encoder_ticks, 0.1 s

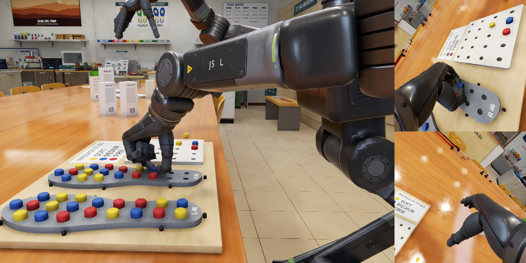R joints 112 27 -64 86 -113 102 -129, 582 -117 323, 0 0 -100, 100 0 0, 96, tips 15 -12 123, 21 106 124, 4 106 125, -13 107 122, -28 104 102. L joints 90 71 -91 119 74 -46 12, 465 236 20, 0 1 -100, -77 64 0, 4, tips 18 -33 106, 18 -60 108, 6 -45 63, -10 -43 56, -22 -41 51. Torso joints 181. Camera 346 770 230, 6 -97 -22, -100 -6 1
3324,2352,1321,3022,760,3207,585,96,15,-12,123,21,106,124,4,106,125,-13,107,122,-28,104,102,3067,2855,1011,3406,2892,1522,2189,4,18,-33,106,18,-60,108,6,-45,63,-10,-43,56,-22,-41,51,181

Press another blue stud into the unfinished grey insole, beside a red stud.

3324,2352,1321,3021,760,3207,584,96,15,-12,123,21,106,124,4,106,125,-13,107,122,-28,104,102,3081,2852,983,3403,2885,1536,2194,0,18,-39,103,20,-51,103,7,-44,63,-11,-43,56,-21,-41,52,181
